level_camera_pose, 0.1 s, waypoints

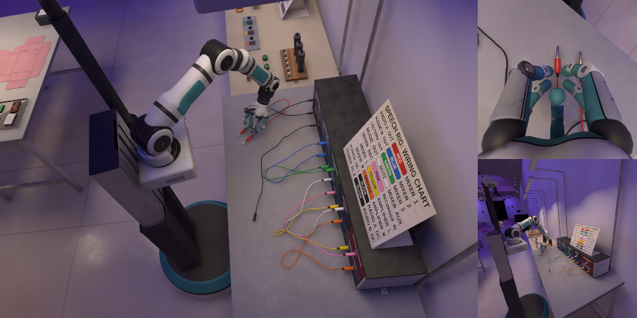R -98 1311 1009, -39 85 -35, 12 42 90, 26, tips 0 -24 147, 23 -8 147, 10 15 146, 12 -17 93, -17 -6 147. Base. Camera 2225, -11 84 53, 99 13 0
R476828502461585465512542590026t500500500i500500500m500500500r500500500l500500500 B500500500

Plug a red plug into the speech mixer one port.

R471838498452577458508552585026m500500501
